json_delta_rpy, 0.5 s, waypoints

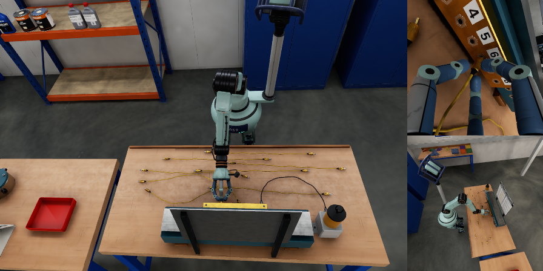R 608 -83 63, 88 0 -47, 23 -87 44, 20, tips 0 -18 146, 16 9 146, -16 10 146. Base. Camera 1204 -18 1310, -62 -11 -78, -6 99 -10

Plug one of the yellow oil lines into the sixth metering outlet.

{"arm": {"position": {"x": -0.9, "y": 0.3, "z": 1.7}, "grip": 0.04, "thumb": {"thumb_x": 0.0, "thumb_y": 7.6, "thumb_z": -0.4}, "index": {"index_x": -6.2, "index_y": -3.4, "index_z": 0.1}, "middle": {"middle_x": 5.7, "middle_y": -3.8, "middle_z": 0.1}}, "base": {"forward": 0.2, "left": 0.0, "turn_left": 0.0}}
